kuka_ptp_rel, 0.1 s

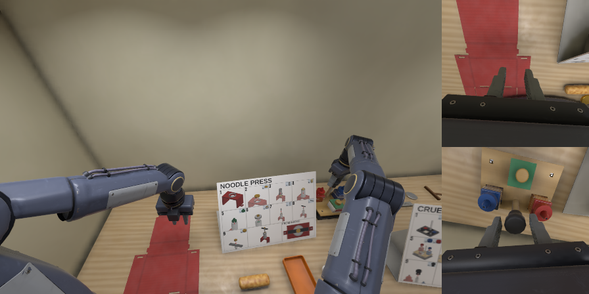R joints 26 53 -15 33 -4 83 126, 564 -556 152, 0 0 -100, -35 94 0, 46. L joints -13 15 8 117 -25 58 36, 362 140 191, 0 0 -100, 0 -100 0, 30. Torso joints 595. Base. Camera 61 -2 743, 80 -1 -60, -1 -100 0

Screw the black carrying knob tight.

R: GRIP(47.1)
